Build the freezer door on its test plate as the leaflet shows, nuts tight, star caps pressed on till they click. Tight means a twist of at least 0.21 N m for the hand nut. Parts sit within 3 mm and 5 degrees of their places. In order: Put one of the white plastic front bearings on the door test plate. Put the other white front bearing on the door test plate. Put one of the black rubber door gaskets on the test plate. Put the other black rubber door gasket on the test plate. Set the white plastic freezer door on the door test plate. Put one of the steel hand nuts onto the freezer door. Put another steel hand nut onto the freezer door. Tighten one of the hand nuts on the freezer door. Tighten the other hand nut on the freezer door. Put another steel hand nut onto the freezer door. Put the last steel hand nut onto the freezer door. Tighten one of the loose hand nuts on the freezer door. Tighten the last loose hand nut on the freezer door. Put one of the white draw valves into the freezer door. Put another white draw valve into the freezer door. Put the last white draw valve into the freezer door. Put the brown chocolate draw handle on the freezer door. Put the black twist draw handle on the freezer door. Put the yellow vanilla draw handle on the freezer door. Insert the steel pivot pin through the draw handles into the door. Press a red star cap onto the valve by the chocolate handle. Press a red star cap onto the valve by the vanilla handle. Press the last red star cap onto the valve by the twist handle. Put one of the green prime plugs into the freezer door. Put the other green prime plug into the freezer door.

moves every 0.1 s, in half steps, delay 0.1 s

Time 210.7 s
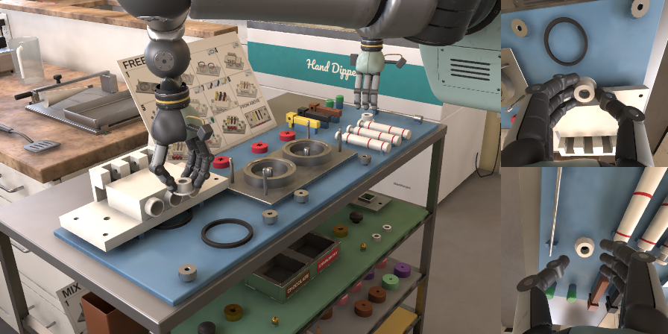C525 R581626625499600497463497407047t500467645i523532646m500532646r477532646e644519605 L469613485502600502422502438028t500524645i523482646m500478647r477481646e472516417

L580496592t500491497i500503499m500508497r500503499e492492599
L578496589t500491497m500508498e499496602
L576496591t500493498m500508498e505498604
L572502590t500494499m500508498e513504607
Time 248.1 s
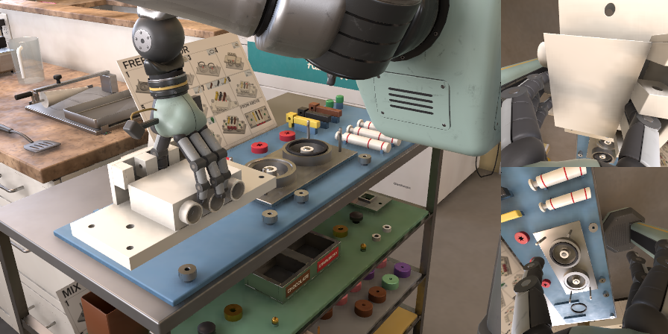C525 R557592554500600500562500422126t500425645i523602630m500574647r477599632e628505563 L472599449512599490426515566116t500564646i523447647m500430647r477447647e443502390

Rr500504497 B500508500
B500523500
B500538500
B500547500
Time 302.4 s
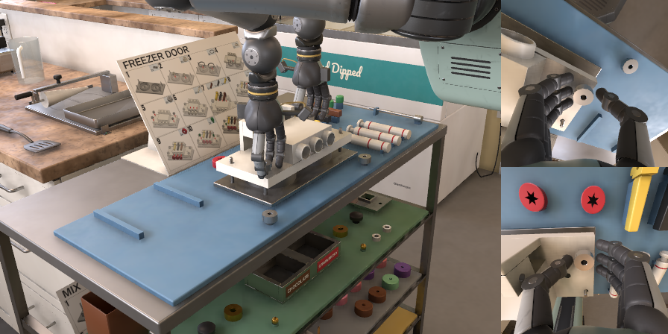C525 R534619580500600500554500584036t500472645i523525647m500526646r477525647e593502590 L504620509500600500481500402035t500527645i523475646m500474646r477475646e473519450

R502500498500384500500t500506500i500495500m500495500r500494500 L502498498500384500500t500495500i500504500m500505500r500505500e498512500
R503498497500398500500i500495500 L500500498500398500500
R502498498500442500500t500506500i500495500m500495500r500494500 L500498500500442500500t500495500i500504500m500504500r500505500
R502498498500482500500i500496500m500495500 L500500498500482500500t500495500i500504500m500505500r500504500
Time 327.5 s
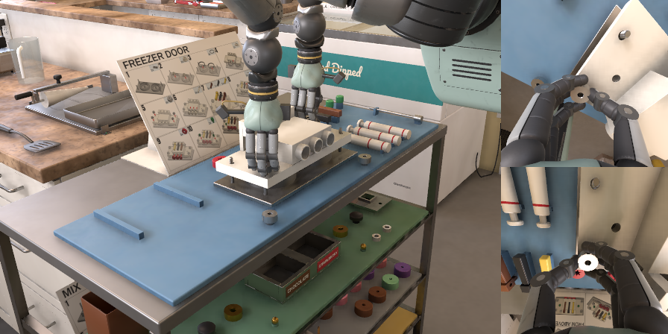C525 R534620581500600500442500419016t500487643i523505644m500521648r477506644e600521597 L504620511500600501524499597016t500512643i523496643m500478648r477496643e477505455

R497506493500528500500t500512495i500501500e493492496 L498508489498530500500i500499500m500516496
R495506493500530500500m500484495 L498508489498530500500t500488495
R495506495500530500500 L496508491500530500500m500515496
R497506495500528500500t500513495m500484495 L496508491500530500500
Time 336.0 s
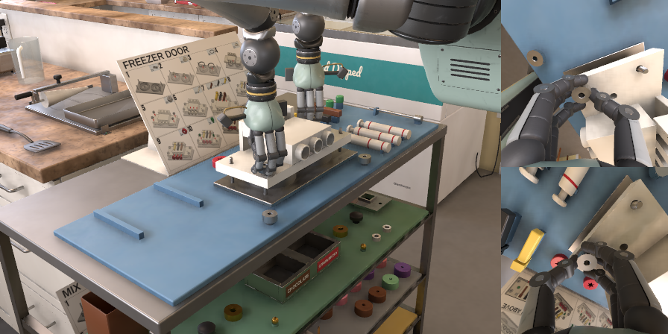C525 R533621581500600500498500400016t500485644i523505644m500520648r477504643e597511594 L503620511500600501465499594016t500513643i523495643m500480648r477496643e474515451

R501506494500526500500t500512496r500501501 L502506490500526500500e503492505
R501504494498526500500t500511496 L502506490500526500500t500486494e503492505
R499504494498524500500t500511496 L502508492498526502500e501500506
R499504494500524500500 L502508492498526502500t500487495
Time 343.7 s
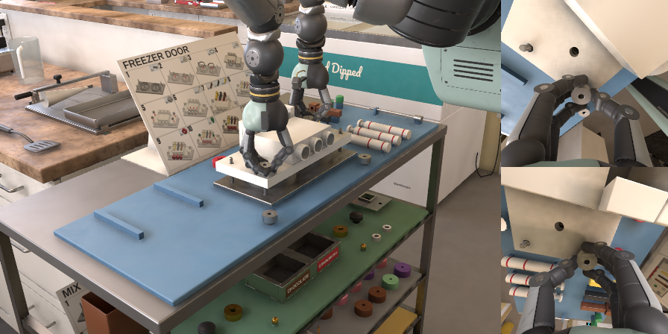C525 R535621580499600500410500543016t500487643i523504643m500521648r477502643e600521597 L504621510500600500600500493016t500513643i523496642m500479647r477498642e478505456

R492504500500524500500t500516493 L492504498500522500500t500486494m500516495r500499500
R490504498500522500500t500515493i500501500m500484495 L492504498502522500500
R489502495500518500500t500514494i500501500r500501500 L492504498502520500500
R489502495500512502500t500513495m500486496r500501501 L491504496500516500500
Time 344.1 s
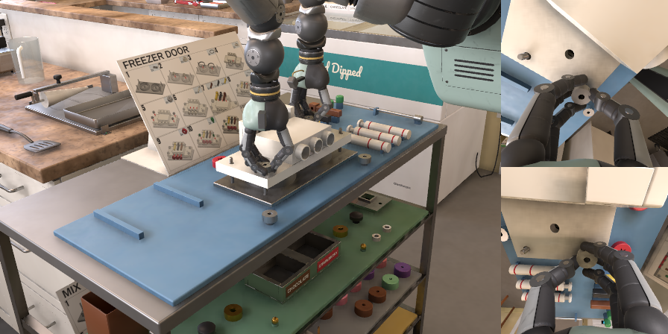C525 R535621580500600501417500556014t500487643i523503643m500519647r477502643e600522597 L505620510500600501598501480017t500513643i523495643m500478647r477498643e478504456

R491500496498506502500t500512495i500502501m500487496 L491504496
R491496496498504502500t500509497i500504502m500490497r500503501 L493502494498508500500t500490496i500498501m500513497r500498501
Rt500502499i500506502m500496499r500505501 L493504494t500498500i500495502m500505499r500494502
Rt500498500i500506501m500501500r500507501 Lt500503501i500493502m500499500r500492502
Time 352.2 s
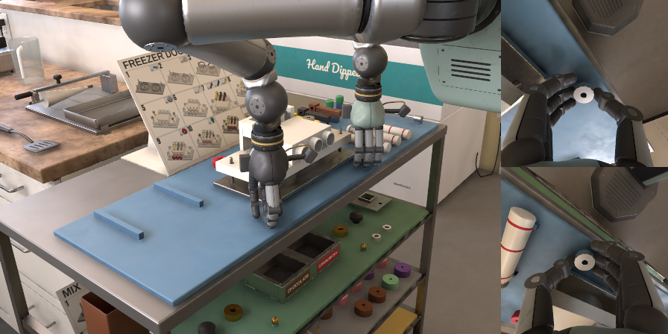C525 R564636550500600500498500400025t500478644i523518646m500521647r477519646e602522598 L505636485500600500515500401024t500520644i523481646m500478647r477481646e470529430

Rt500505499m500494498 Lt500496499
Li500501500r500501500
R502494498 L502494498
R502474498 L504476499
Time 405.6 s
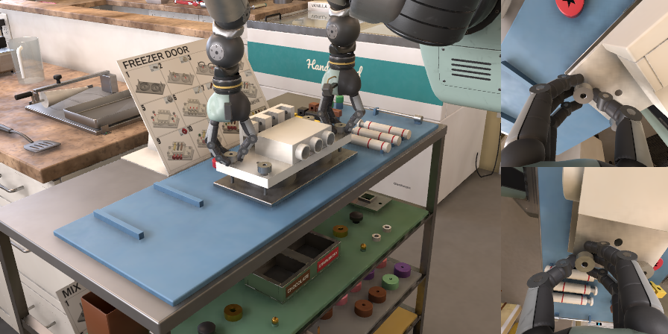C525 R551620563500600500411500545024t500480645i523510644m500522647r477510644e608521600 L486620525500600500600500501023t500518644i523488644m500477648r477489645e480505464

Rt500490500i500513502r500513502 Lt500511501i500489502m500495499r500487501
Rt500493500i500510501r500511501 Lt500507501i500491501m500497499r500490501
Rt500497501i500506501m500501500 Lt500503501i500494501m500500499
Rt500501500m500498500 Lm500502500
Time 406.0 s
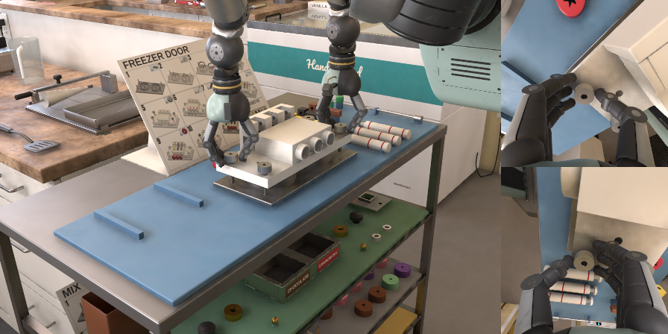C525 R551621564500600500410500544038t500472644i523523646m500528646r477523646e608521600 L485621526500600500600500501037t500527645i523477646m500473647r477477646e480505464

hold
Rt500501500i500501500 Lr500499500
Li500499500
hold
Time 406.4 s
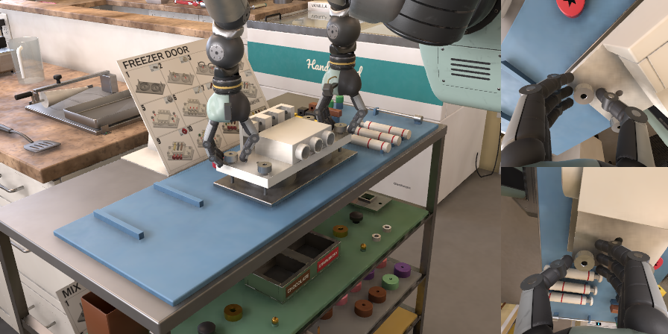C525 R551621564500600500410500544035t500473644i523525646m500526646r477525646e608521600 L486621525500600500600500501035t500527645i523475646m500474647r477475646e480505464

hold
R502482498 L502482498
R503466497e502470498 L503466497
R503464497e499464496 L503464497
R500470498e499468496 L503472497
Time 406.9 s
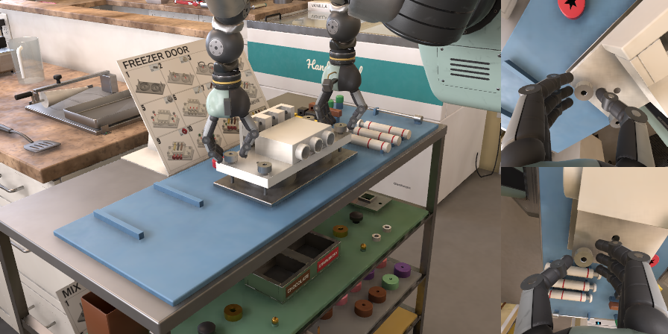C525 R551617564500600500410500544035t500473645i523525646m500526646r477525646e608518600 L486617526500600500600500501035t500527645i523475646m500475647r477475646e481503463

R500478500e497482495 L500478498
R500488500e502492500 L500486500
R500494498e500494500 L502492500
Re496500499
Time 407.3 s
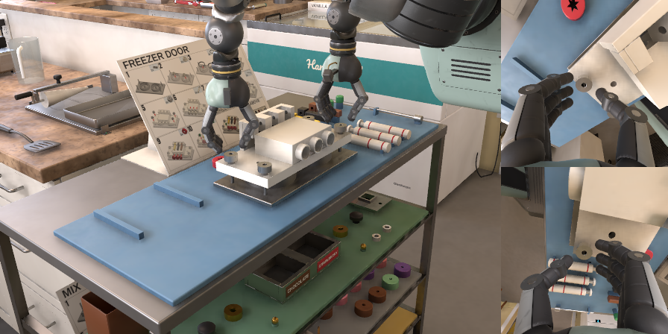C525 R551612564500600500410500544035t500473645i523525646m500526646r477525646e609513599 L486613525500600500600500501035t500527645i523475646m500475647r477475646e481500461

hold
hold
hold
hold
R502494498 L500494498
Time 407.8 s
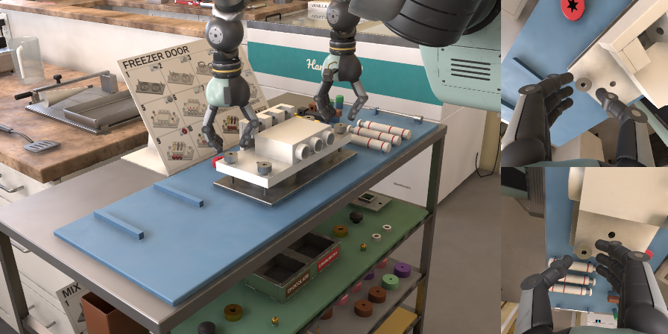C525 R551612564500600500410500544035t500473645i523525646m500526646r477525646e609513599 L486612525500600500600500501035t500527645i523475646m500475647r477475646e481500461

R502480498e500482500 L500480498e501484504
R502464498e498466500 L502464498e501466504
R502456498e498458500 L502456498e501458504
R503458497e498460500 L503458497e501462504
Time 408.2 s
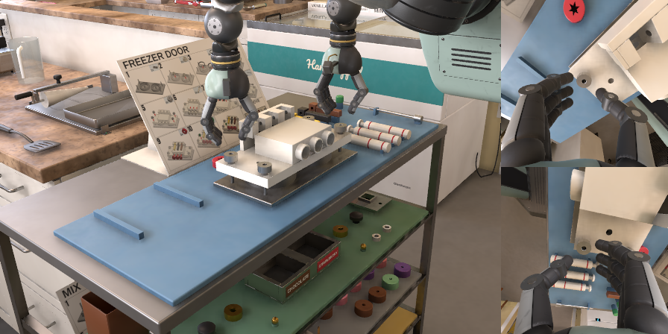C525 R551605564500600500410500544035t500473645i523525646m500526646r477525646e609506599 L486606525500600500600500501035t500527645i523475646m500475647r477475646e481493461

R500468498e496468499 L502468498e501470504
R500482498 L500482498e499486504
Le499498504
hold
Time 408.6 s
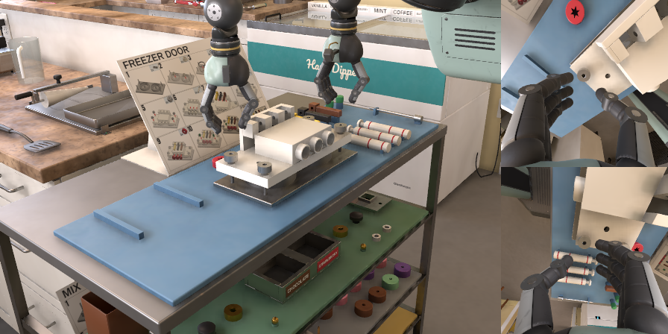C525 R551601564500600500410500544035t500473645i523525646m500526646r477525646e609501599 L486602525500600500600500501035t500527645i523475646m500475647r477475646e481489462

hold
hold
R512496501500486500500i500501500r500501500 L502484484500486500500t500501500i500499500m500499500r500499500
R524500503500468500500 L502474466500470500500t500505500i500495500m500495500r500495500
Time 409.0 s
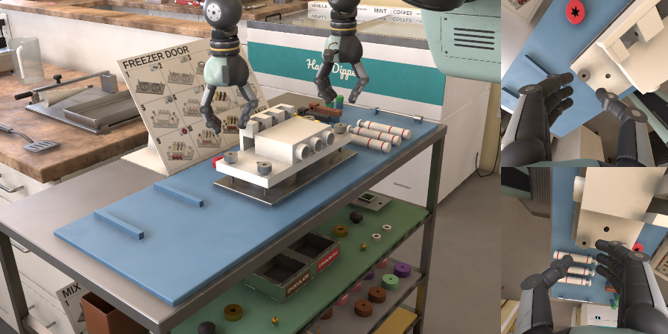C525 R552601564500600500408500540035t500473645i523525646m500526646r477525646e609501599 L486600524500600500600500505035t500527645i523474646m500474647r477475646e481489460

R539516507500448500500 L499478442502448500500t500508500i500492500m500492500r500492500
R553534510500430500500 L497484421500426500500t500511500i500490500m500490500r500489500
R559546511500422500500 L499488416500418500500t500512500i500489500m500489500r500489500
R557548513500420500500e541520511 L501488416500416500500t500512500i500488500m500488500r500488500
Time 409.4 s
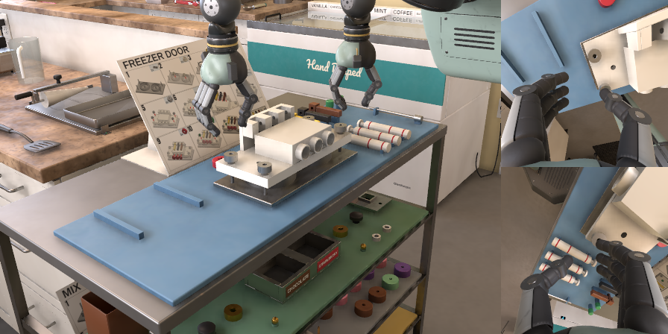C525 R562608566500600500400500492035t500473645i523526646m500526646r477526646e618505602 L485597509500600501585500553055t500537645i523464647m500464647r477464646e476489444

R556546517500418500500e541516509 L501490414500416500500t500513500i500488500m500488500r500488500e489506420
R556544515500418500500e541518509 L501492414500416500500t500513500i500488500m500488500r500488500e494506419
R551544511500430500500e536520506 L501492414498414498500t500513500i500488500m500488500r500488500e496512417
R539542509500444500500e532532505 L499492414498416498500t500512500i500489500m500489500r500489500e501516414
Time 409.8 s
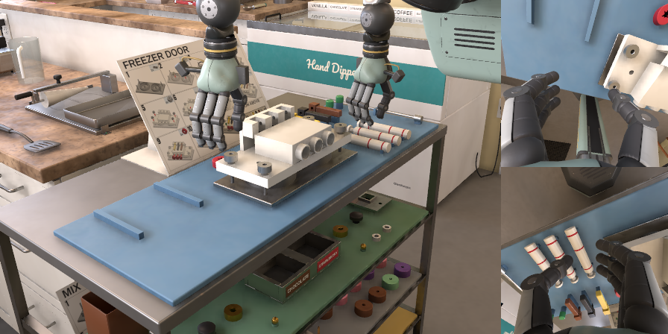C525 R573617569500600500418500443035t500473645i523526646m500526646r477526646e625507604 L485595493500600501543499590080t500549645i523452647m500452647r477452647e474490429

R525536506500464500500e526538504 L500492420500424500500i500492500e506516419
R514528503502482500500e512530503 L501492431500436500500e510514430
R504518501 L501492449498454500500r500498500
R500512498 L502496466498468500500
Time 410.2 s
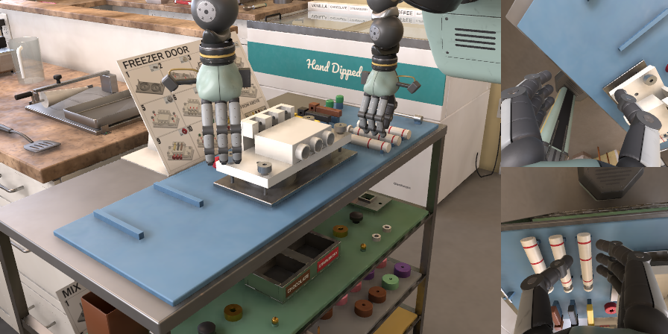C525 R577625571500600500434500425035t500473645i523526646m500526646r477526646e630515604 L485593475500600501487499599098t500558645i523442647m500443647r477443647e476494407

L502496480498480500500
L503496488500488500500
hold
L503498497
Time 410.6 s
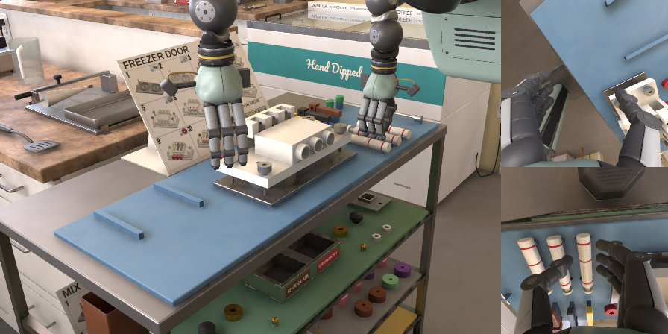C525 R577626571500600500434500425035t500473645i523526646m500526646r477526646e630515604 L485593473500600501477499597098t500559645i523442647m500443647r477442647e477495404

hold
hold
R502518498
R505534497498500500500
R505538495
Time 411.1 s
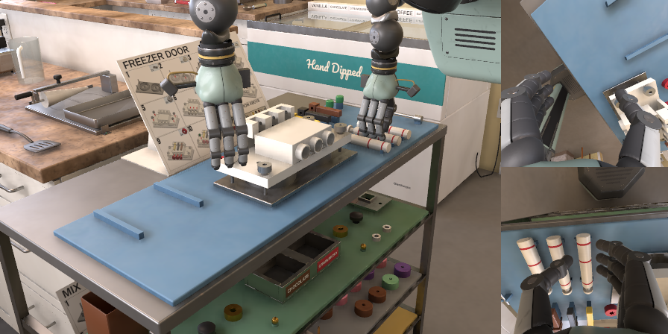C525 R577629570500600500434500425035t500473645i523526646m500526646r477526646e629518604 L485593472500600501477499597098t500559645i523442647m500443647r477442647e477495404

R503532497
R502522498
R502514498
hold
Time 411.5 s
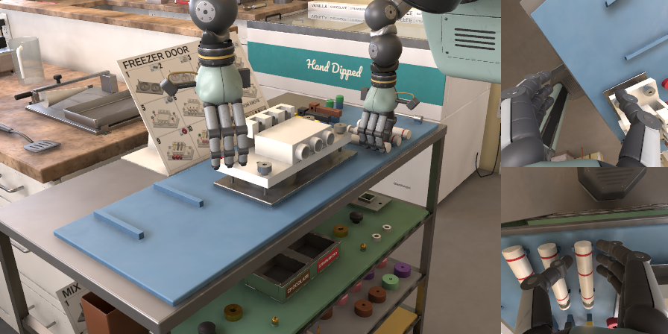C525 R578635570500600500434500425035t500473645i523526646m500526646r477526646e628521604 L485593473500600501477499597098t500559645i523442647m500443647r477442647e477495404

hold
Rt500501500i500499500m500499500r500499500
Rt500504500i500496500m500496500r500496500
Rm500496500
Rt500504500i500496500m500496500r500496500
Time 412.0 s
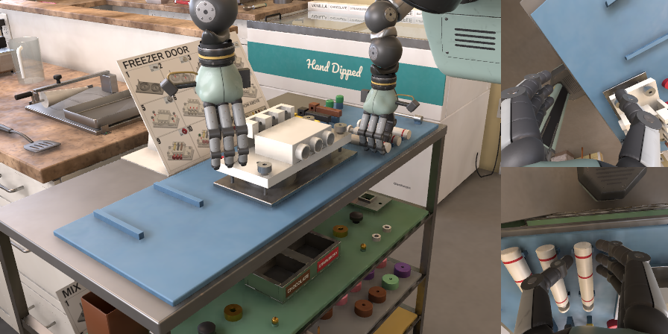C525 R578636570500600500434500425031t500474644i523524646m500524646r477524646e628521604 L485593472500600501477499597098t500559645i523442647m500443647r477442647e477495404

Rt500504500i500496500m500496500r500496500
Rt500504500i500496500m500496500r500496500
Rt500502500i500499500m500499500r500499500
Rt500507498i500497499m500497499r500498499
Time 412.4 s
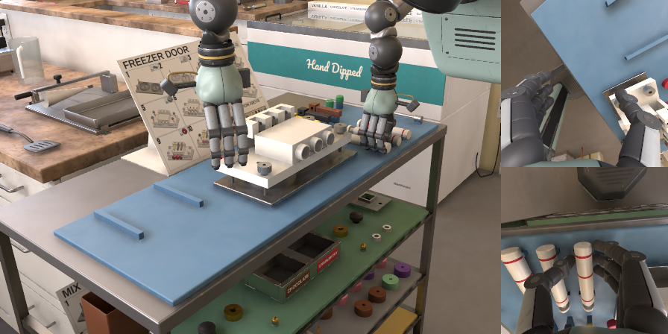C525 R578635570500600500434500425024t500478645i523520647m500519646r477520646e628521604 L485593472500600501477499597098t500559645i523442647m500443647r477442647e477495404

Rt500513495i500494498m500495498r500495498
Rt500514495i500493498m500494498r500494498
Rt500514495i500492498m500492498r500493498
hold
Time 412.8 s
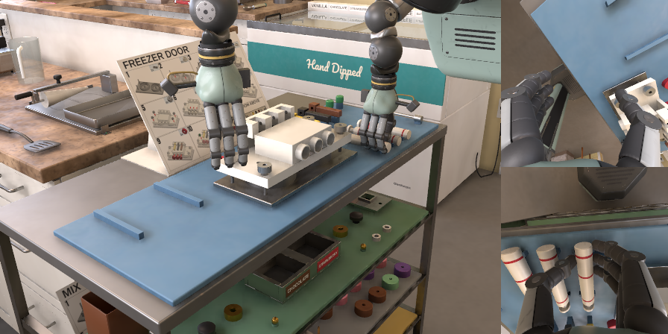C525 R578635570500600500434500425021t500480644i523519646m500519646r477519646e628521604 L485593472500600501477499597098t500559645i523442647m500443647r477442647e477495404

Rt500509497i500494498m500494498r500495499
hold
Rt500509497
R500496498i500495499m500495499r500496499
R501478494t500508498
R505458485i500496499
R521454451e498480502
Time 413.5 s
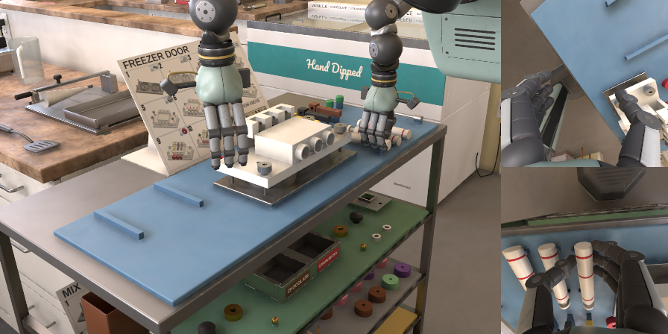C525 R578631569500600500434500425021t500480644i523519646m500519646r477519646e629519604 L484593473500600501477499597098t500559645i523442647m500443647r477442647e477495404

R536462414e474484498
R537470391
R524476384
R491482387t500511496i500494498m500493498r500494498
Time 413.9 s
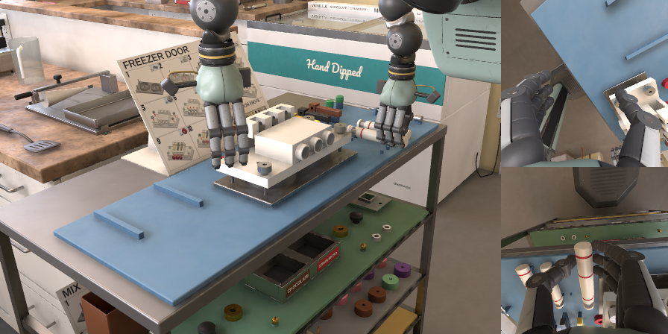C525 R584625551500600500434500425021t500480644i523519646m500519646r477519646e623517604 L485593472500600501477499597098t500559645i523442647m500443647r477442647e477495404

R454484393
R433484399t500510497i500495499m500494498e351502431 L500500498
R426484399e364496422
R425482397e376488413
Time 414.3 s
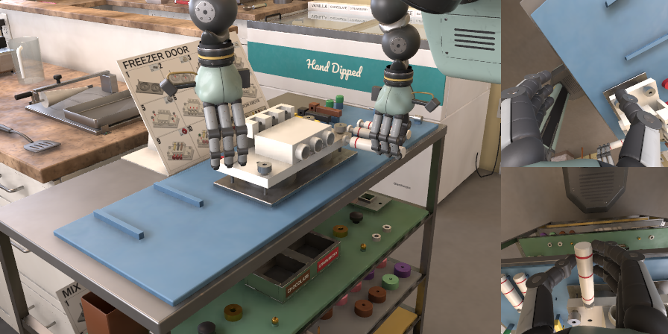C525 R571621525500600500434500425021t500480644i523519646m500519646r477519646e586519589 L484593472500600501477499597098t500559645i523442647m500443647r477442647e477495404

R427482397e387470403
R436484412t500507498r500495499e415476413
R443488426t500507498r500496499e441490427
R461494448t500506498i500496499m500496499r500496499
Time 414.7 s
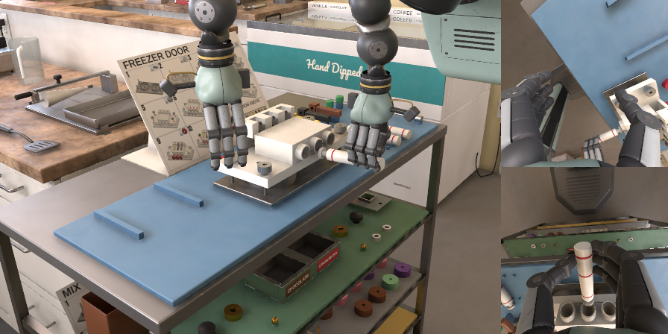C525 R556618505501600500434501425020t500480645i523518646m500518646r477518646e566515570 L484593472500600501477499597098t500559645i523442647m500443647r477442647e477495404

R475494468i500497499
R488496481t500506498m500496499r500497499
R494498488
Ri500497499
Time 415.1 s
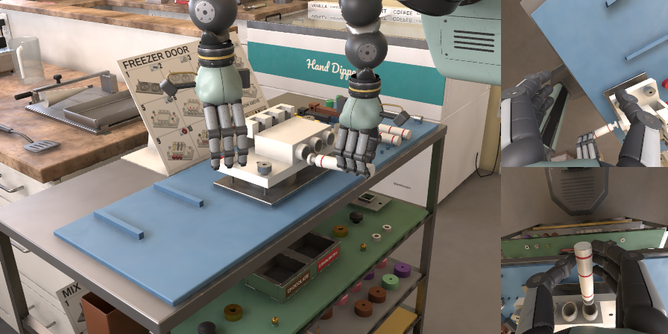C525 R552618500501600500434500425022t500479645i523519646m500519647r477519646e563515565 L484593472500600501477499597098t500559645i523442647m500443647r477442647e477495404

R500498498m500496499
hold
hold
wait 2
R504498501
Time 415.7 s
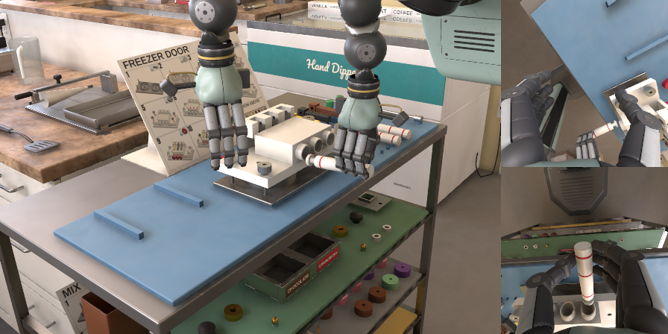C525 R551618499500600500434500425022t500479645i523519646m500519647r477519646e562515565 L484593472500600501477499597098t500559645i523442647m500443647r477442647e477495404

R504500501
R504500501
R504498501
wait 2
R504498501506500508500e491488486
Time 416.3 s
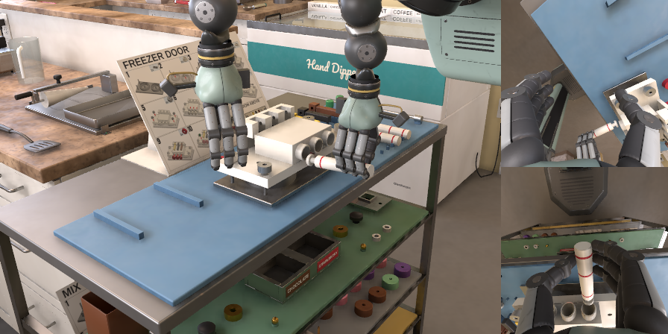C525 R551618500500600500434500425022t500479645i523519646m500519647r477519646e563515565 L484593472500600501477499597098t500559645i523442647m500443647r477442647e477495404

R503496503509500512500e485476474
R501496506510498510500e487472477
R495498511506498508500e494474488
R489498514e500482498
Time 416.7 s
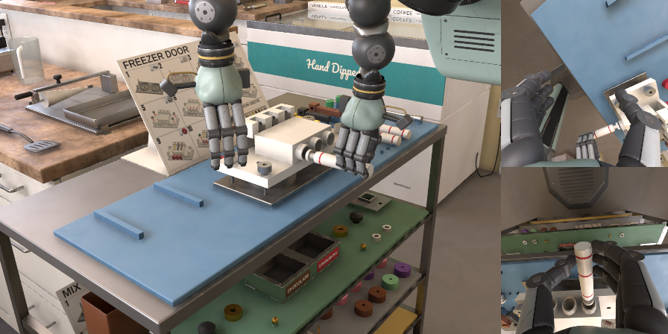C525 R551617501493600506434500425022t500479645i523519646m500519647r477519646e560510560 L484593472500600501477499597098t500559645i523442647m500443647r477442647e477495404

R483498519
R471498526
R461498534
R454496541
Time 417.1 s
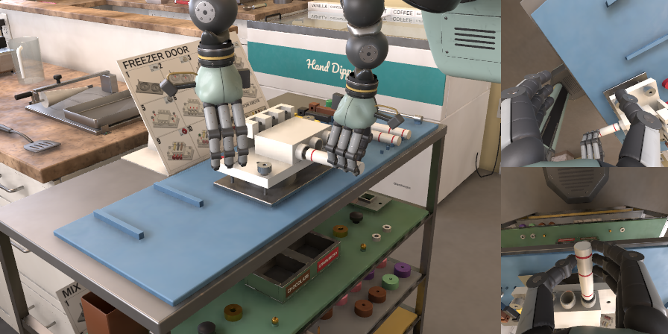C525 R545617506493600506434500425020t500480645i523518646m500518647r477518646e562508564 L484593472500600501477499597098t500559645i523442647m500443647r477442647e477495404

R455496543r500498500
R463498537t500504499i500498500m500497499r500499500e514506520
R471498528r500498500e512508519
R483498519
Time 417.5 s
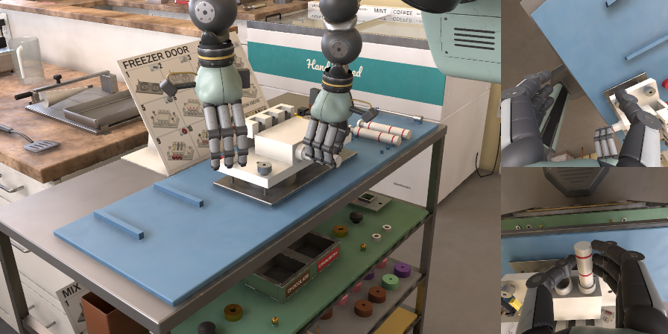C525 R535617514493600506434500425022t500479645i523519647m500519647r477519646e565509568 L484593472500600501477499597098t500559645i523442647m500443647r477442647e477495404

R491498512i500497499
R499500506
hold
Rt500504499i500498499
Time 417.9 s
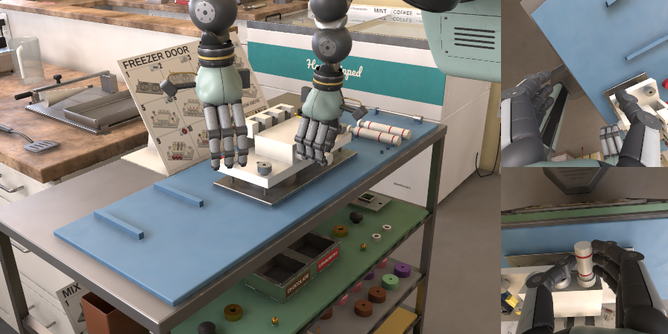C525 R533617516493600506434500425022t500479645i523519647m500519647r477519647e566509569 L484593472500600501477499597098t500559645i523442647m500443647r477442647e477495404

Rm500497499
Rt500503499m500498499r500499499
Rt500501500i500499500m500499500r500499500
Rt500499500i500500501m500499500r500501500
Ri500501500m500501500
Rt500499500r500501500
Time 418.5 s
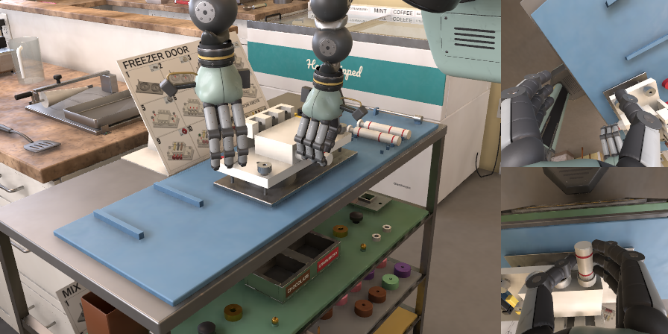C525 R533617516492600506434500425025t500478645i523521647m500521647r477521647e566509569 L484593472500600501477499597098t500559645i523442647m500443647r477442647e477495404

Rt500498500i500501500m500501500r500501500
Rt500496500i500503500m500503500r500503500
Rt500495500i500505500m500505500r500505500
Ri500504500m500504500r500504500
Rr500502500
R505498495
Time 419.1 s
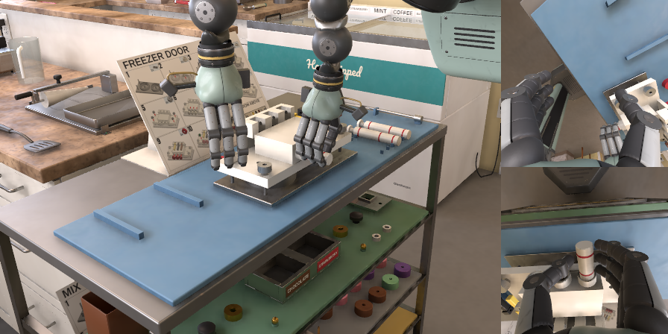C525 R533617517492600506434500425034t500474645i523525647m500525647r477525647e566509569 L484593472500600501477499597098t500559645i523442647m500443647r477442647e477495404

R520500484498500498500
R538500470495500495500
R552500459494502492500
R561500458494502492500
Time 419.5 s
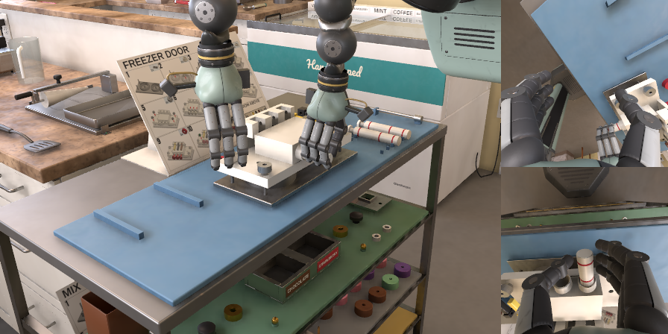C525 R538617512495600504434500425035t500473645i523525647m500525647r477525647e565511568 L484593472500600501477499597098t500559645i523442647m500443647r477442647e477495404

R556500490500500500500
R539502525506500508500e511492515
R508504539511500513500
R475502539514500518500
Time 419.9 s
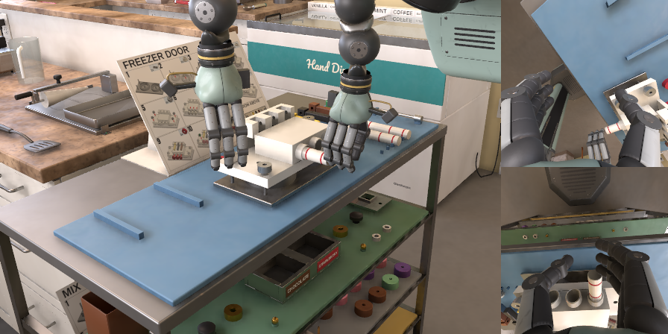C525 R548618510495600504434500425035t500473645i523525647m500525647r477525647e566511570 L484593472500600501477499597098t500559645i523442647m500443647r477442647e477495404

R461502536516500518500
R462504530515500516500
R471504526510500510500
R481502520505500505500
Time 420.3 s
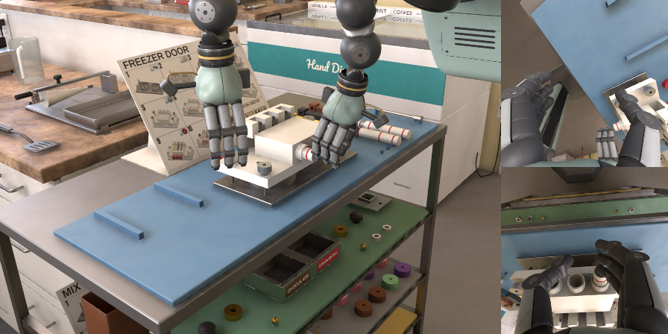C525 R540619519482597515434500425035t500473645i523525647m500525647r477525647e565510568 L484593472500600501477499597098t500559645i523442647m500443647r477442647e477495404

R488498516
R493498511
hold
R500498502
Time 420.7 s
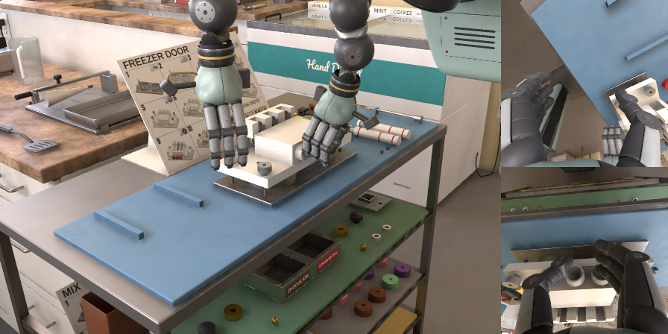C525 R537619522480597517434500425035t500473645i523525647m500525647r477525647e565509569 L485593472500600501477499597098t500559645i523442647m500443647r477442647e477495404

hold
hold
R518482500495500495500
R538468503490500490500t500499500i500501500r500501500e525474526
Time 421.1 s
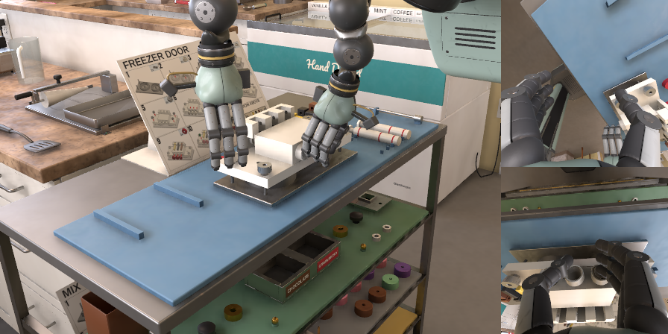C525 R537619522481597517434500425035t500473645i523525647m500525647r477525647e567508570 L484593472500600501477499597098t500559645i523442647m500443647r477442647e477495404

R556468517489500487500
R565476537489500487500
R569494565492500492500
R572512590495500495500e596500581
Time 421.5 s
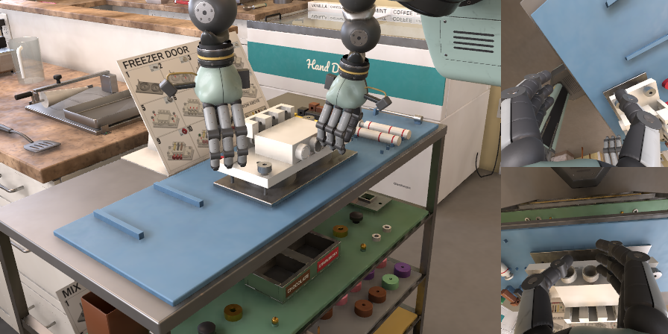C525 R547613526489599510434500425035t500472645i523526647m500525647r477526647e575504579 L484593472500600501477499597098t500559645i523442647m500443647r477442647e477495404

R574516601495500493500e611502579
R575516603495500493500e627506574
R572516598495500495500e630506560
R572516596495500495500e642526551
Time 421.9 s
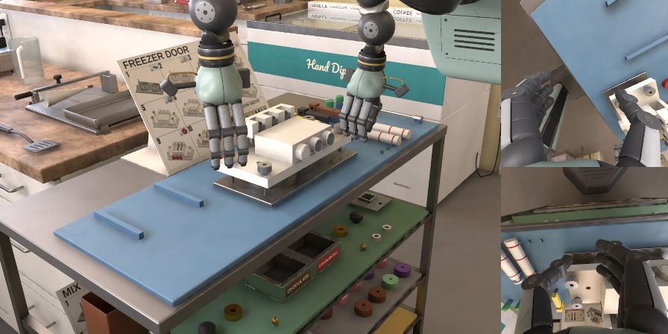C525 R565617550494600505434500425035t500472645i523526647m500525647r477526647e607505599 L484593472500600501477499597098t500559645i523442647m500443647r477442647e477495404

R576516599497500495500e649534538
R576514599497500495500e647538521
R567512593497500495500
R556514578497502495500
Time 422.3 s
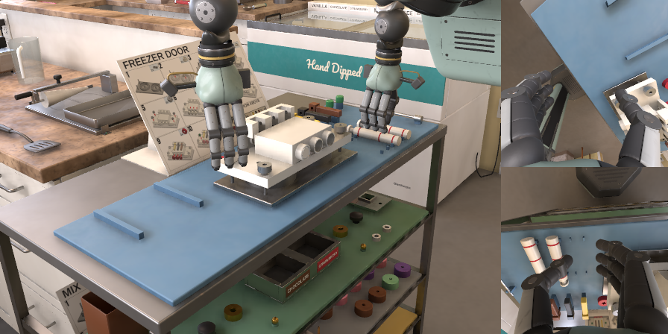C525 R581620572498600502434500425035t500472645i523526647m500525647r477526647e640512604 L485593472500600501477499597098t500559645i523442647m500443647r477442647e477496404

R535520547
R516524522500500498500
R506520508e504520501
R502514500e504522501
